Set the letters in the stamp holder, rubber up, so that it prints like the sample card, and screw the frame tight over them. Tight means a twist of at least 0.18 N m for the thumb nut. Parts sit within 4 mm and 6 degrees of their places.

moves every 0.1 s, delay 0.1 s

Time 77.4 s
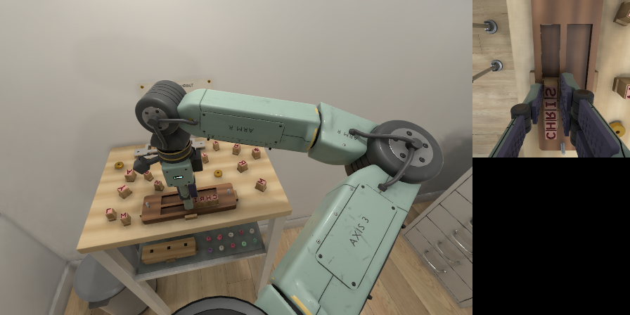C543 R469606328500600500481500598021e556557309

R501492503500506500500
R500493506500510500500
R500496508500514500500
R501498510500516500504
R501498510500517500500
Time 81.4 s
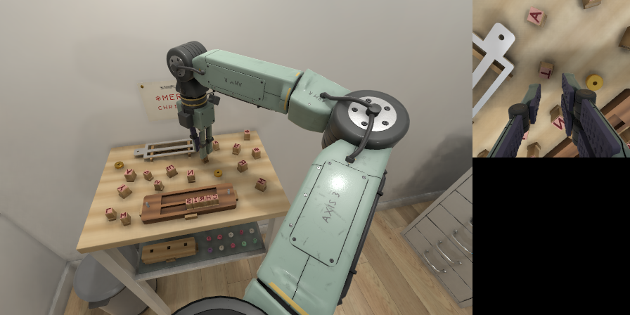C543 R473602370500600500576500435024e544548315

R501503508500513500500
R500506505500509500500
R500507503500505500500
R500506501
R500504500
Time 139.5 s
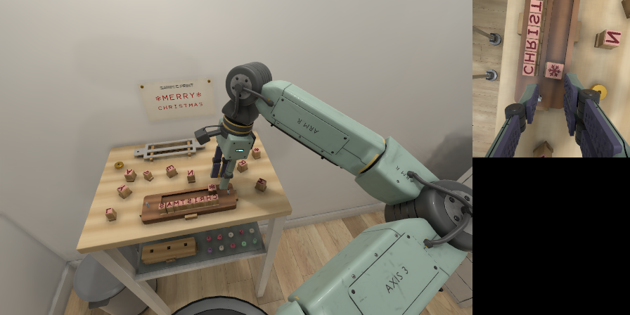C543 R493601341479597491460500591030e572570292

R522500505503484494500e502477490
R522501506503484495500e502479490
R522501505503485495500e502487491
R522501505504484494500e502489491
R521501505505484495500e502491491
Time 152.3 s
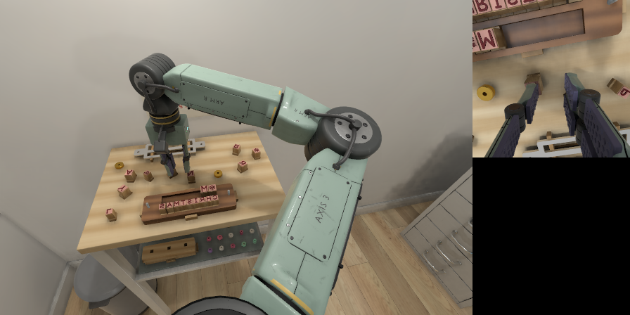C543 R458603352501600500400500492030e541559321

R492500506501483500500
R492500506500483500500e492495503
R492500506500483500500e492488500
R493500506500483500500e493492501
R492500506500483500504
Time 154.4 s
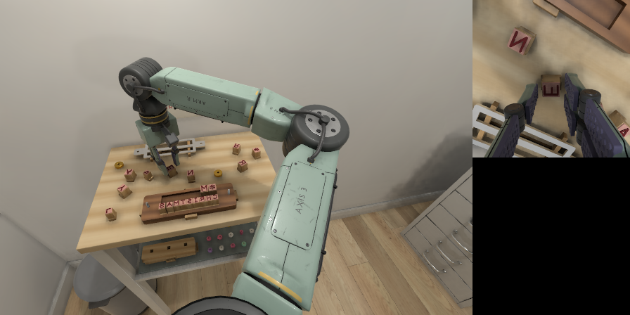C543 R450609358500600500424500435031e533561326

R500506500
R500505500
R500503500
R500502500
hold
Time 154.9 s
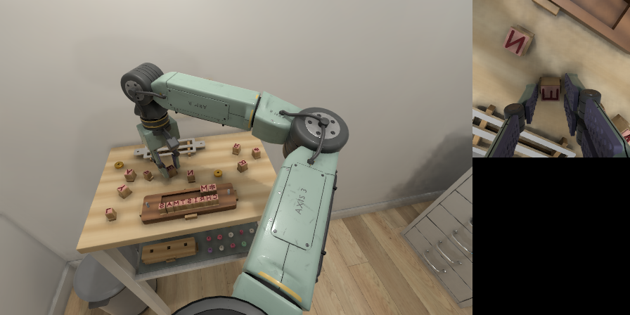C543 R450610358500600500424500435031e533562326

hold
hold
R500500500500499500488
hold
hold
hold
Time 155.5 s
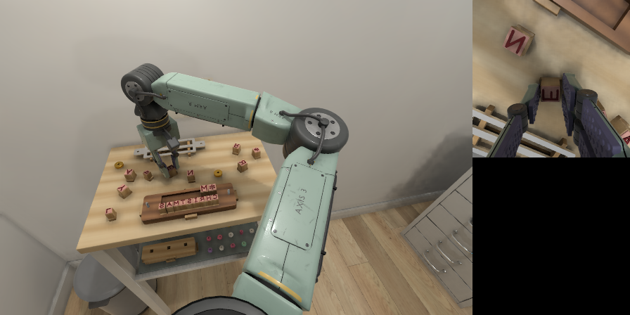C543 R450610358500600500425500434022e533562326

hold
hold
R500500500500500500496
hold
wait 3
R500495500
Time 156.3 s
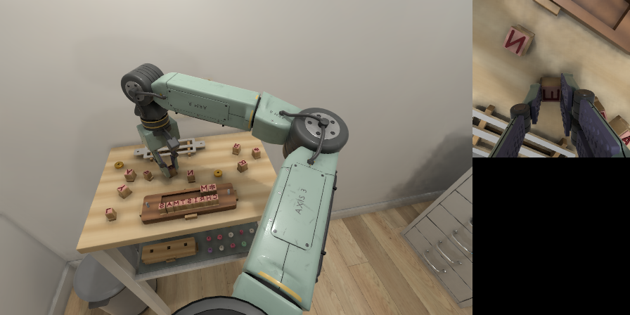C543 R450611358500600500425500434022e533562326

R500490500
R501484499
R501481499500501500500
R504482497500502500500
R506486494500504499500
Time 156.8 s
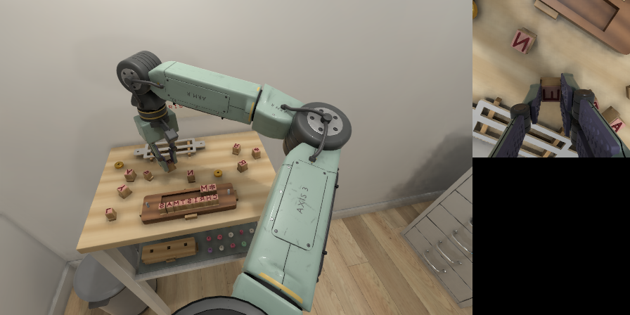C543 R450603358500600500424500435022e533558325

R507491493500508500500
R506495494500513500500
R505499494500516500500
R505500494500517500500
R505500494500517500500
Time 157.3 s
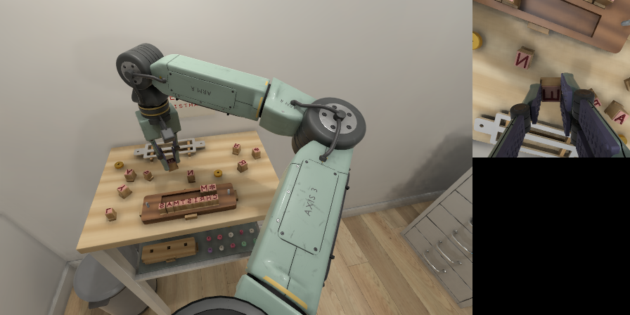C543 R454600354500600501411500455022e537555322

R506499495499517500500
R506499495500517500500
R506500495500517500500
R505500495500517500500
R505500495499517500500
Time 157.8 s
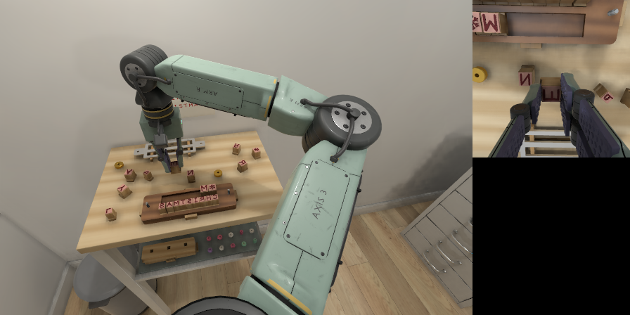C543 R457600351500600500401500489022e540552320

R505499495500517500500
R506499495500517500500
R506500494500517500500
R506500494500517500500
R505499494500517500500
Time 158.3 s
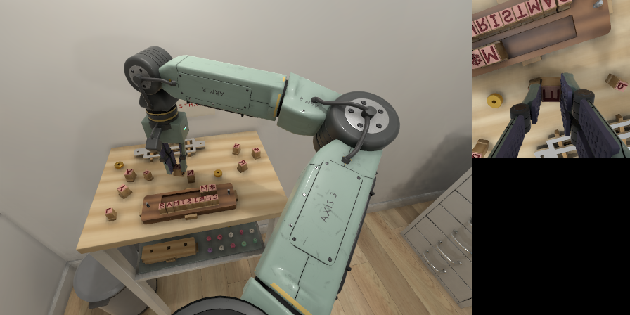C543 R460600348500600500402500518022e543549316

R505499495500517500500
R505500495500517500500
R506500494499517500500
R506500494499517500500e507500495
R506500494500517500500e507507498
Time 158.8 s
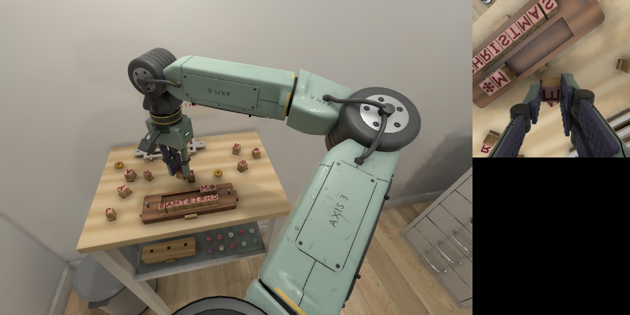C543 R463599345500600500412500548022e546547313

R506501495500517500500e507505497
R505501494500517500500e506498494
R505499494500517500500
R505499495500517500500
R506499495500517500500
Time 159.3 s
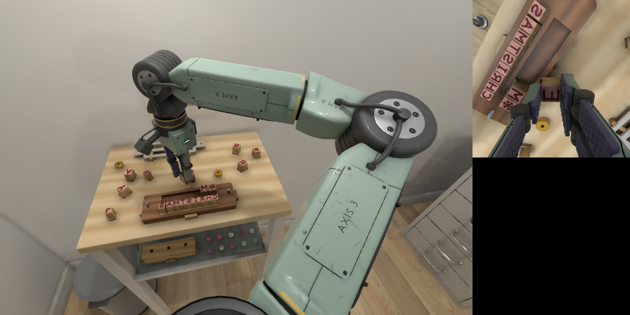C543 R466599342500600500432500573022e550546310

R506499495500517500500e506502496
R505499495500517500500e507510500
R505500495500517500500e506506498
R506500494500517500500
R506499494500517500500
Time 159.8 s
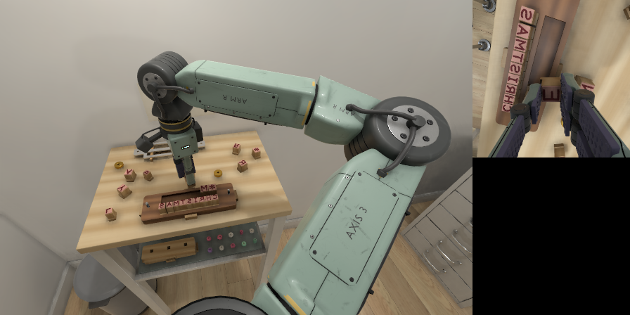C543 R469599339500600501459500591022e553547307

R505500495499516500500
R504502495499514500500e505503497
R503507496500509500500e505512502
R502511497500505500500e505515504
R502512498500502500500e503512503
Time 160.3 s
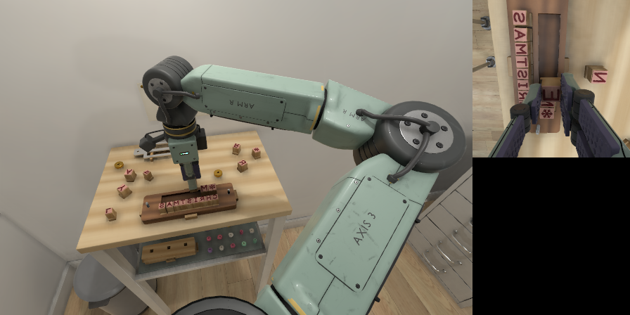C543 R471602337500600500479500598022e555550306

R501510498
R501507499
R501504499
hold
R500501500
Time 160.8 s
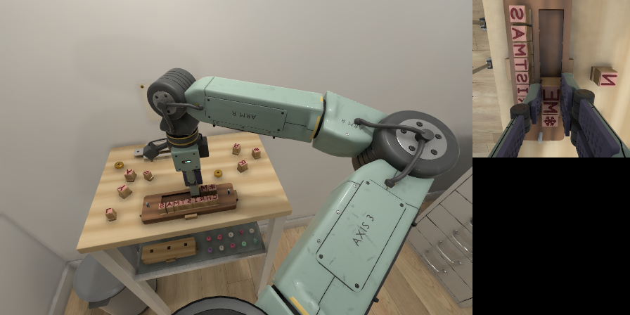C543 R471605336500600500480500598022e556552306

hold
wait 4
R500501500
R500502500
R500502499
R500502500
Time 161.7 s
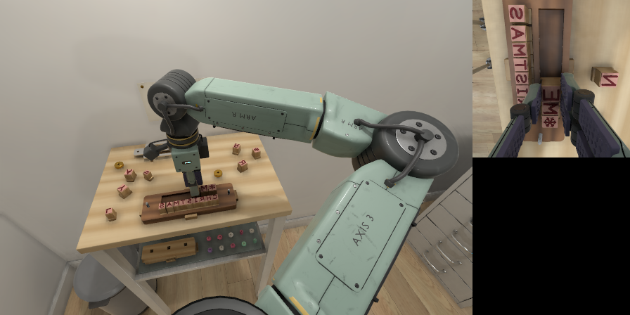C543 R471606336500600500480500598022e556552307

R501502500
R501502500
R501501500
R501500501
R502500501
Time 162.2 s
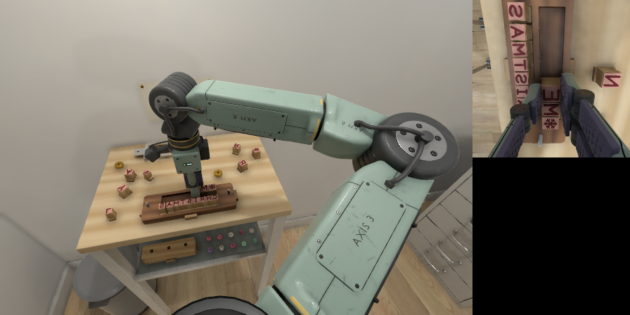C543 R472607336500600500480500598022e557553306

hold
R501500500
hold
hold
hold
R500500500500500500515
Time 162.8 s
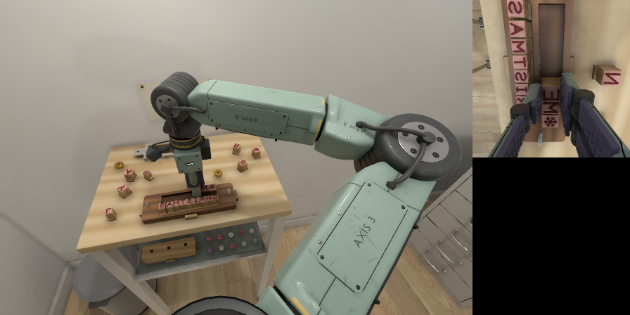C543 R472607337500600500480500598022e557553306

R500500500500500500503
hold
hold
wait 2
R500497500
R501494500500501500500
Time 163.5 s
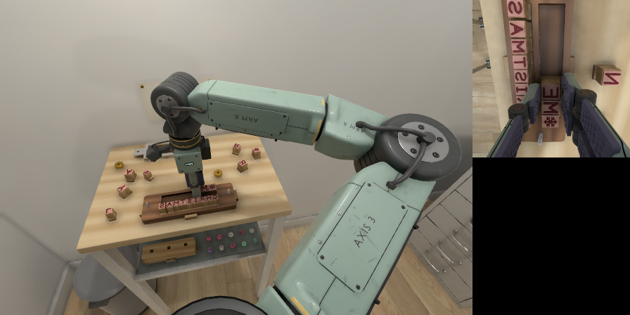C543 R472606336500600500480500598025e557553306

R505492503500505500500
R509493507500509500504
R513495511500513500500
R515497513500516500500
R515498514500517500500
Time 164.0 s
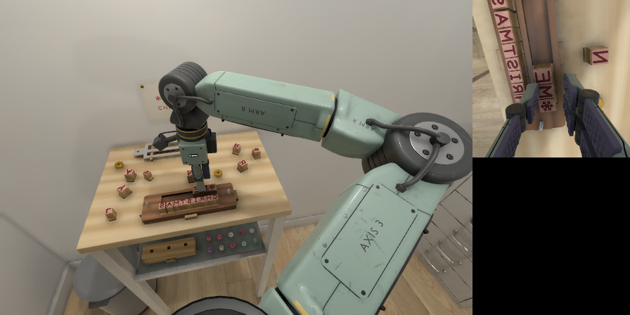C543 R477603341500600500499500600029e559550303

R515499514500516500500
R516499514501517500500
R516499514501517500500
R516499514500517500500
R516500515500516500500
